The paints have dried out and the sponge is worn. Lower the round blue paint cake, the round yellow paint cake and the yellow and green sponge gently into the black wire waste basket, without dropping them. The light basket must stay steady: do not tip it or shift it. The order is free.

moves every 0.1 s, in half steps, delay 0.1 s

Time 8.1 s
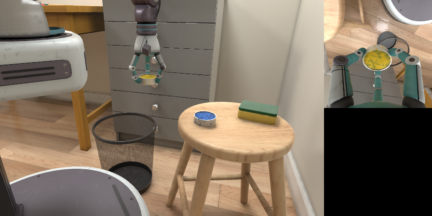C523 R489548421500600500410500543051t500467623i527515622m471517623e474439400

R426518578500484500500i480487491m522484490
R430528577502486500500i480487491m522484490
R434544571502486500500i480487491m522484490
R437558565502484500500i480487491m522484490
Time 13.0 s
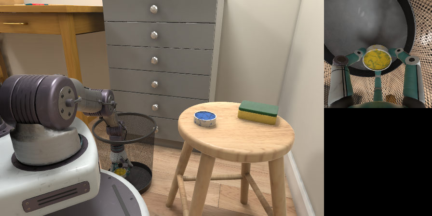C523 R456671455500600500400500501051t500467623i526515622m471517623e452571417

R500526500i481488492m521481490e502522506
R500516500i481488492m521481490e500514504
Ri482488492m521481490
Ri482488492m521481490
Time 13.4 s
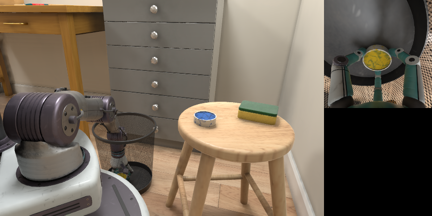C523 R456676455500600500400500501051t500467623i526515622m471517623e452574418

Ri482488492m521481490
Ri482488492m521480490
Ri482488492m521480490
R500500498t500516496i485490495m519486493
Rt500506499i494496499m507494499
Rt500499500i501500500m499500500
Rt500497500i502501500m498501500
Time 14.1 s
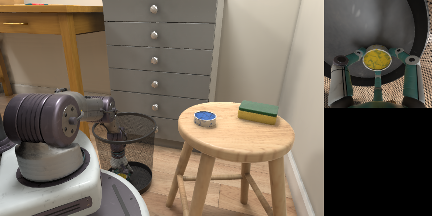C523 R456676455500600500400500501053t500466623i527516623m470517623e452574418

Rt500495500i504502500m496502500
Rt500490500i511506500m492505500
Rt500492500m492505500
Rt500495500i507504500m495503500
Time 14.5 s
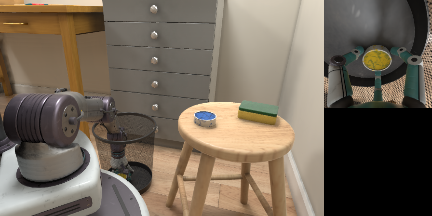C523 R456676455500600500400500501070t500457623i535520623m464521623e452575418

hold
hold
R500496500
R500482500
R500462500
